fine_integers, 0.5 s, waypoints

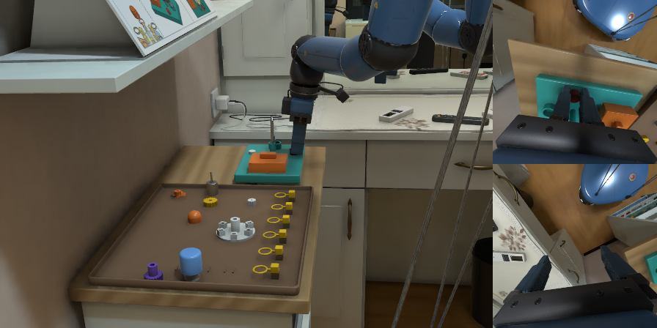R 333 -390 157, 0 0 -100, 0 100 0, 94. L 447 -75 42, 12 5 -99, -35 94 0, 21. Base. Camera -92 1110 481, 47 -81 -34, -87 -48 -5
33252,-39001,15669,0,31410,-8,9400,44729,-7510,4185,-5330,29657,407,2056,0,0,0

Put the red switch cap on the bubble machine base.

33396,-39077,15651,0,31418,-1,9400,44743,-7581,4647,-5320,29723,311,1956,18,-14,-2
